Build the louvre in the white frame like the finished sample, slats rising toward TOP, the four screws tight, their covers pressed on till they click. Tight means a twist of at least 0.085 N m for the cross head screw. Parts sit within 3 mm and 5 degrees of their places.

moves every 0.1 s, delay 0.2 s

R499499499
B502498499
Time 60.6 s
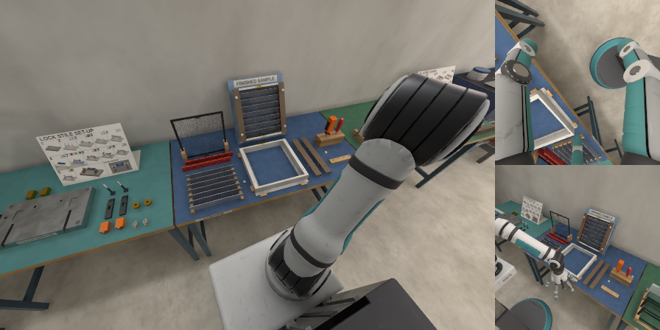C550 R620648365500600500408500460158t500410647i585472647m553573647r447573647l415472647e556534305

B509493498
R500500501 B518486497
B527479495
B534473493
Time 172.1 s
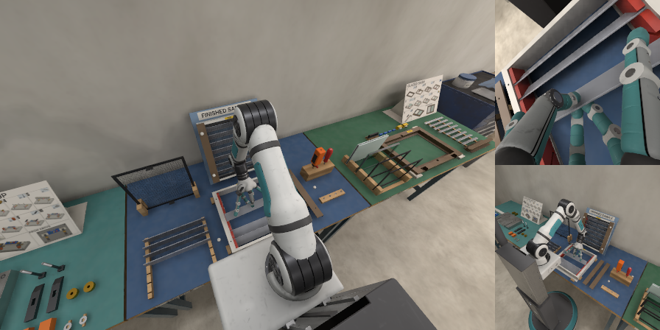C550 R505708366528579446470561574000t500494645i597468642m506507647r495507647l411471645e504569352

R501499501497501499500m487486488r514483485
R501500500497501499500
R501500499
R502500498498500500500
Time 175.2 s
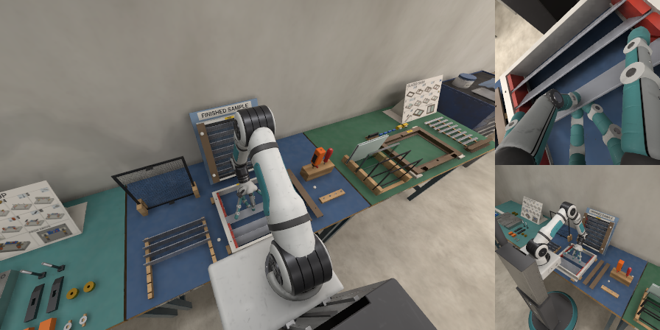C550 R506712363528574440472567569000t500494645i598468642m506507647r495507647l411471645e504575355

R503502496501500501500
R503503496
R503504495
R503504494
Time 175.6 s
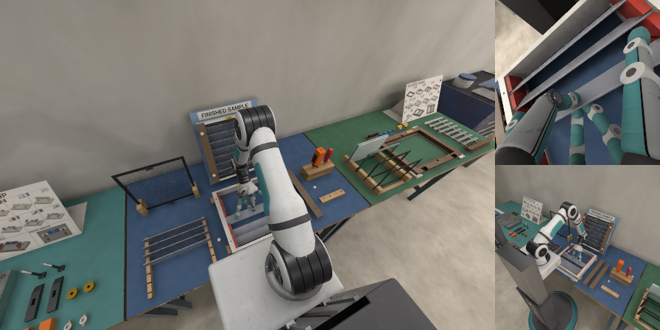C550 R506712362527575440472566570000t500494645i598468641m506507647r495507647l411471645e505575355

R502503495
R502502497
R501501498
hold
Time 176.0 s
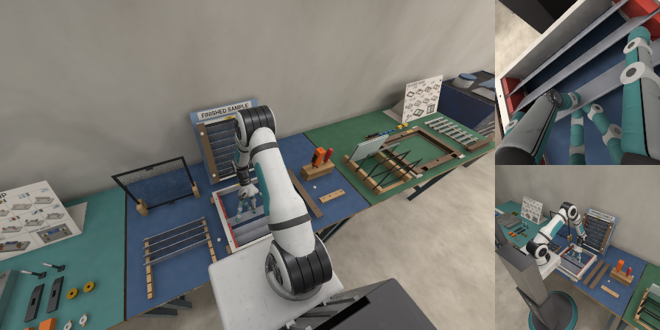C550 R507714360527575440472566570000t500494645i598468641m506507647r495507647l411471645e505575356

hold
Rt501519486r514482484
Rt501519486
Rt501519486
R501499499t501514490i501500499m491490492r511486488
Rt500505497i501500500m497497498r504495497
Rt500499500m500501500r500501500
hold
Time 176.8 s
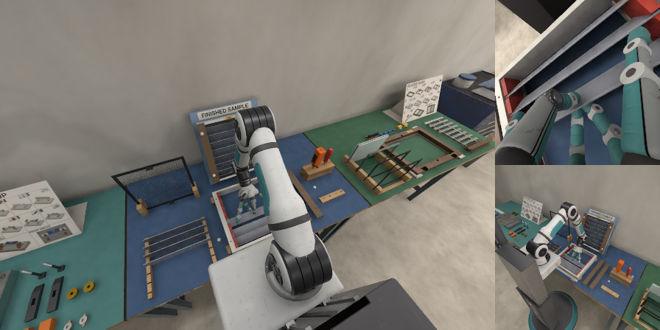C550 R507715360527575440472566570000t500494645i597468642m506507647r495507647l411471645e504576356

Rt500499499m500500499r500500499
Rt500500499i499500501m500500499r500500499
Rt500498499i500500501m501502499r499502499
Rt500493500i505498497m503505499r497504499l492497496
Rt500491501i508497494r497505500l487496492
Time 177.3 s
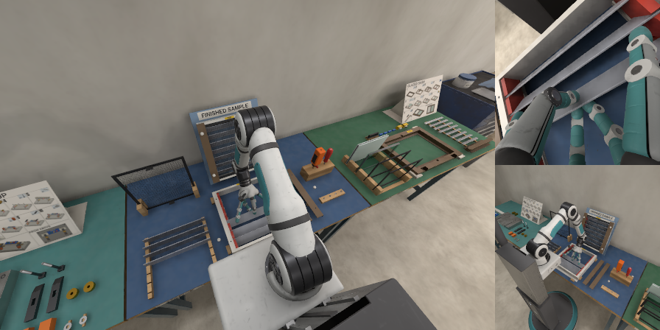C550 R507715360527575440472566570005t500491645i598468641m508509648r493509647l411471645e504576356

Rt500493501i509497493r497504500l487496492
Rt500497501l487496491
Ri505499496l491497493
Rl493498495
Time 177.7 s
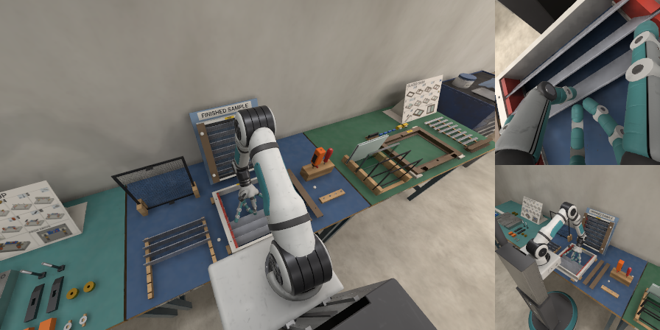C550 R507715360527575440472566570017t500483646i604466637m510513647r490513647l401468639e504576356

Ri504499497l495498496
Ri504499496l496499497
Ri504498496l497499497
hold
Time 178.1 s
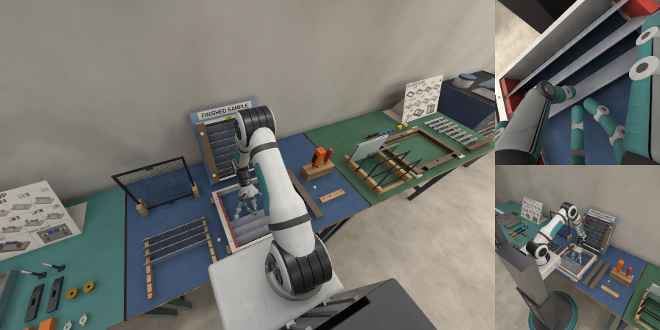C550 R507715360527575440472566570019t500483646i609465633m511514647r490514646l390464631e504576356

R501499500
R500495501i504499496
R498490502
R495485502501501500500
R490482499502501501500
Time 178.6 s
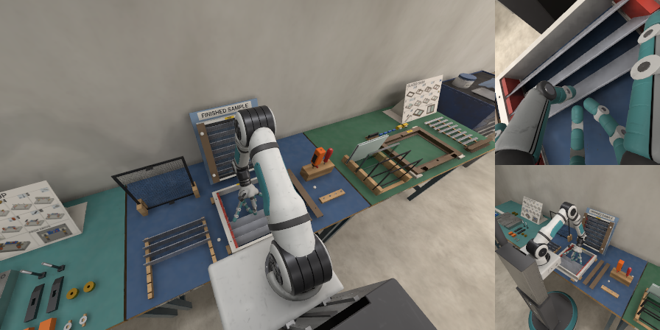C550 R507714360527575440472566570019t500483646i611464631m511514647r490514646l388464629e505575355

R481482492504500502500
R471485484506499503500
R464487477508500504500
R461488474509500505500
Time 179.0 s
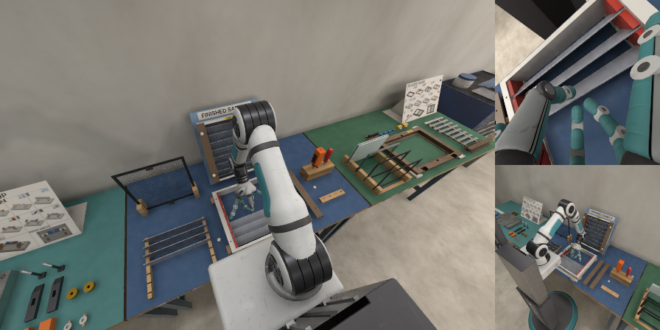C550 R502707359526578442471563572019t500483646i611464631m511514647r490514647l388464629e503569351

R460489473510500505500
R459489473510500505500
R460489473509500506500
R461489473509500506500
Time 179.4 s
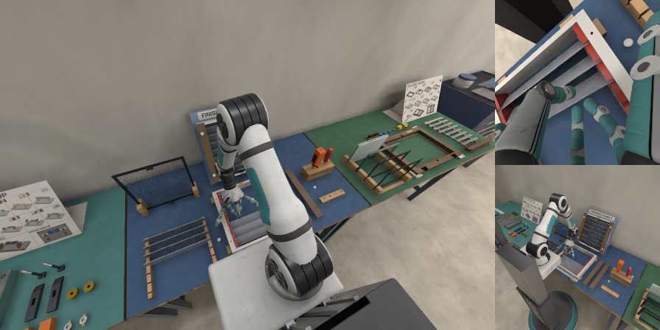C550 R485703350521586454467551580019t500483646i611464631m511514647r490514647l388464629e495558339

R461492474510500505500
R461497474510501505500
R462501474510501506500
R462503474510500506500
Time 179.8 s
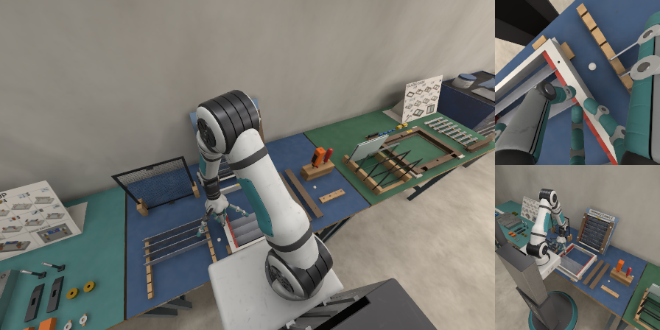C550 R467699339515593467464536586019t500483646i611464631m511514647r490514647l388464629e489550325

R462504474510500505500
R463505475510500505500
R463505475511500505500
R464504476511500506500
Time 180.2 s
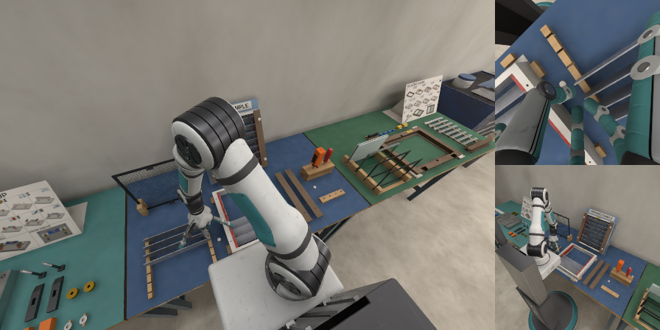C550 R450701328509598482462520590019t500483646i611464631m511514647r490514647l388464629e482548314

R464504477510500506500
R466504479509500505500
R470507482508500504500
R477511486506500503500
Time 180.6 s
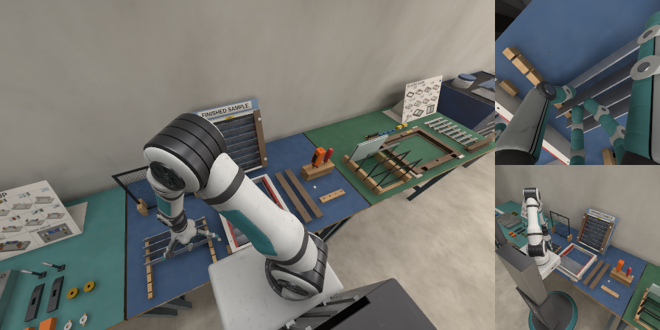C550 R434703319502600498461503592019t500483646i611464631m511514647r490514647l388464629e475549303

R485515491
R492516494
R497514498500500501500
R500511499
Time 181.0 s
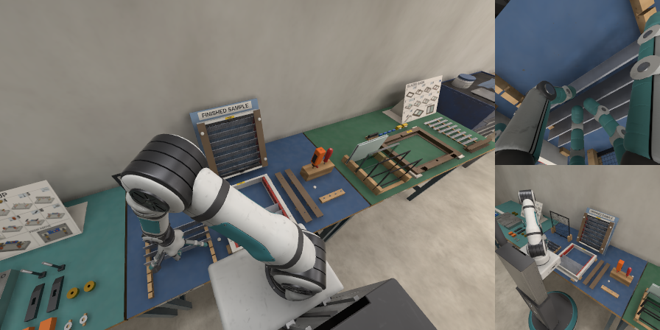C550 R423708313498600506461493592019t500483646i611464631m511514647r490514646l388464629e468554298

R501510500
R500509500
R501507500
R502505500
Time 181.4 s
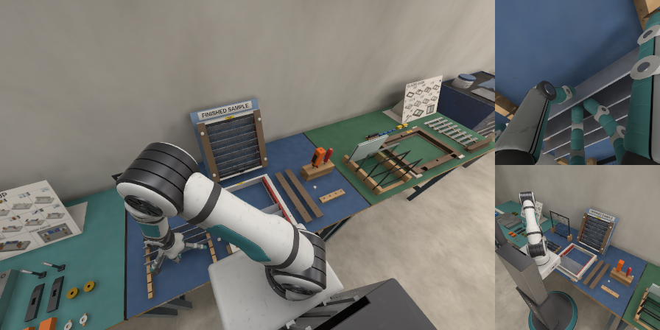C550 R422714312497600506461493592019t500483646i611464631m511514647r490514646l388464629e464558298

hold
hold
hold
hold
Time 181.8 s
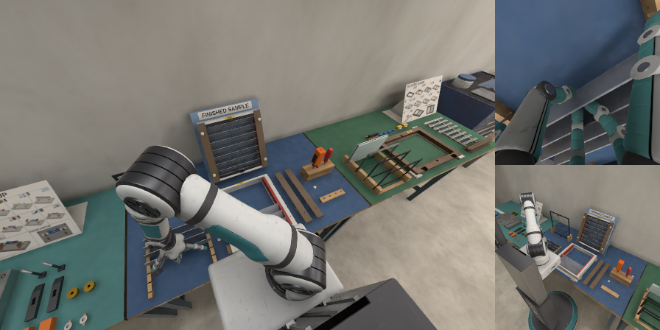C550 R422716312497600506461493592019t500483646i611464631m511514647r490514646l388464629e463560298

Rt500501500i502499498m498499500r501499500
Rt500505500m497496500r503496500
Rm497496500
Rt500505500m497495500r503496500
Rt500505500m497495500r503496500
Rt500505500m496495500r503496500
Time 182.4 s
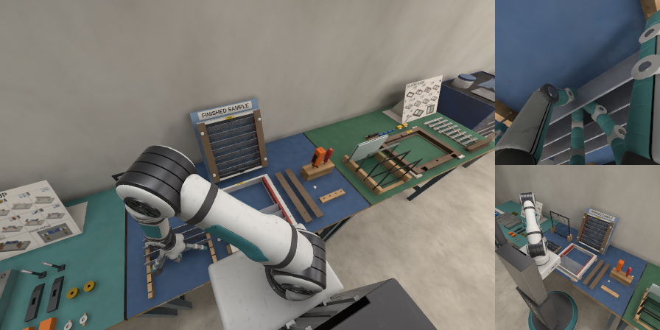C550 R422716312497600506461493592011t500487646i611464631m508511647r492511647l388464629e463560298

Rt500505500m495494501r504496500
Rt500505500m497497501r505494502
Rt500501499m497497497
Rt500509494i499500500m492490491r507492492l501500501
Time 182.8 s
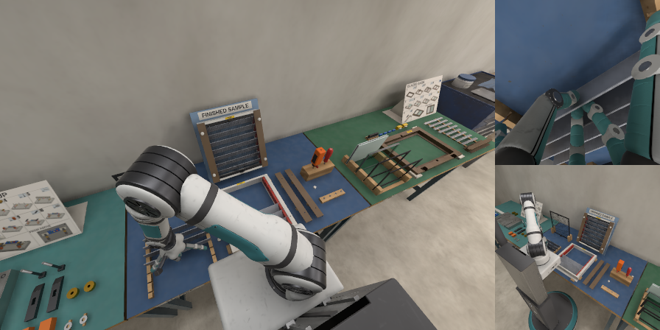C550 R422716312497600506461493592004t500492647i611464631m506508650r493508648l388464629e463560298

Rt500516488i497501503m488484486r511486485l503501503
Rt500521484i494502505m486482484r513483481l505502504
Rt500520485i494502505r513484484l506502505
Rt500520486i494502505m486481486r513484486l506502505
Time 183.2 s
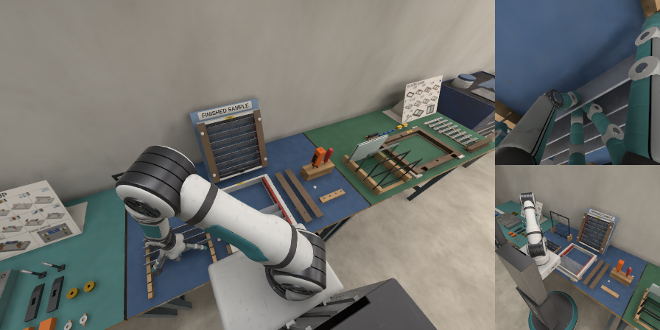C550 R422716312497600506461493592000t500493646i608465634m505506648r494507648l389464630e463560298

Rt500519487i494502504l506502505
Rl506502504
R501498500r513485487l506502504
Rl506502504
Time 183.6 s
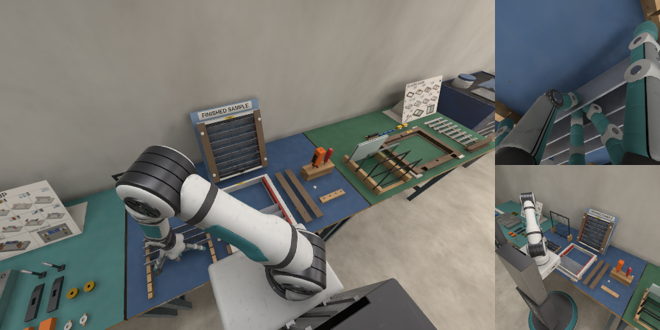C550 R422716312497600506461493592000t500494645i601467639m505506648r494507647l396466636e463560298

Rt500520486m486481485r512485488l506502504
hold
Rr512486488l506502503
R501497499m486480484l506502503
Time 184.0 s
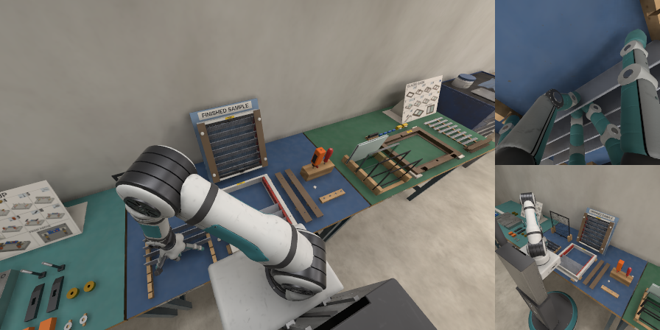C550 R422716313497600506461493592000t500493646i595469643m505506648r494507647l403469641e463560298

R501494499
R502490500
R502486500r512487489l503501502
R502481500
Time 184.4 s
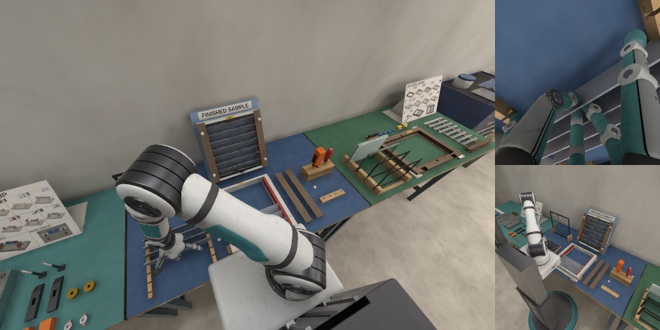C550 R422715312497600506461493592000t500493646i595469643m505506648r494507648l409470644e464559298

R502477500
R505475503499500499500m485479483
R510475507497500499500
R518479515494500498500r511488490
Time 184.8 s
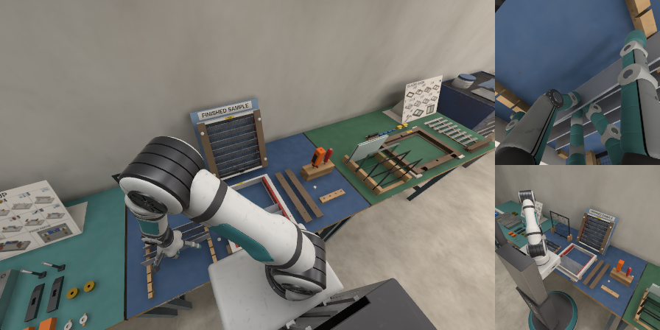C550 R422707313497600506461493592000t500494646i595469643m505506648r494507648l411471645e468554297

R527486524490500496500
R534492530487500494500
R536495533485500493500
R538496534484500493500
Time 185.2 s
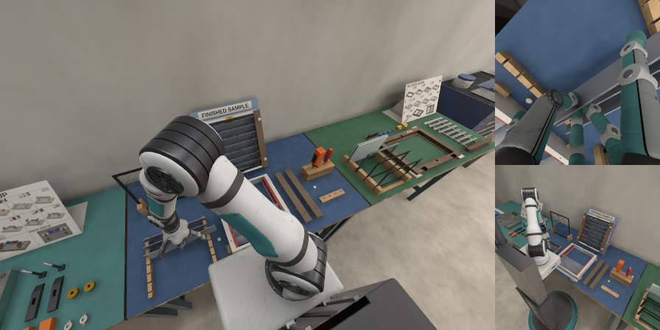C550 R431699320502600495461505592000t500494646i595469643m505506648r494507648l411471645e476548302

R538497534484500493500t499521486m484478482r510489491
R538498533486500493500
R538499533487500494500
R538499533489500495500
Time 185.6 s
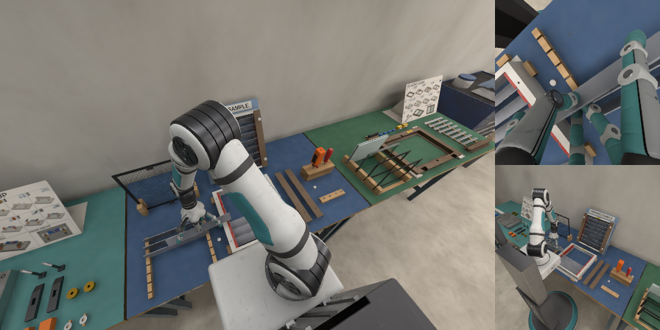C550 R447698334511595472463530588000t500494646i595469643m505506648r493507648l411471645e481550317

R537500531491499495500t499520485m484477480
R536502528493499496500
R535503527495500497500
R535503527496500497500
